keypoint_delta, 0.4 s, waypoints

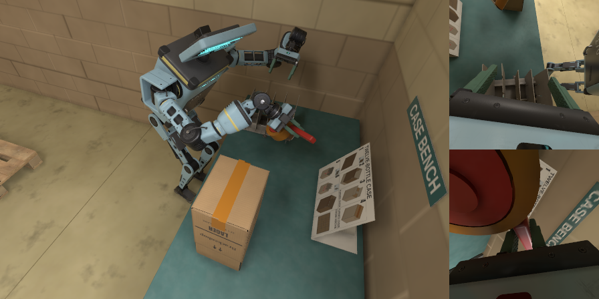R 330 701 790, 80 53 -27, 59 -64 49, 22. L 315 685 1224, -38 74 -55, -82 -1 57, 100. Base. Camera 1070, 3 72 70, 100 -4 0

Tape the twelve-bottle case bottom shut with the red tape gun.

R497540460479535555458561511 L500500500 B500500500
